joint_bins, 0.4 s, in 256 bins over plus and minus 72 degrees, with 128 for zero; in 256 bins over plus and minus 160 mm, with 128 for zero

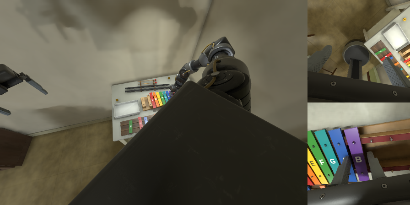R joints 53 74 -109 79 -25 10 -48, 340 -591 59, 13 19 -97, -56 -80 -23, 36. L joints 117 6 -109 71 -84 31 152, 590 102 503, 0 0 -100, 0 -100 0, 110. Torso joints 916. Base. Head -49 57. Camera 96 -53 818, 36 -41 -84, -75 -66 0

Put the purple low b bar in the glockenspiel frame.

129 129 128 129 127 127 128 84 128 128 128 128 128 128 128 255 128 128 128 128 128 128
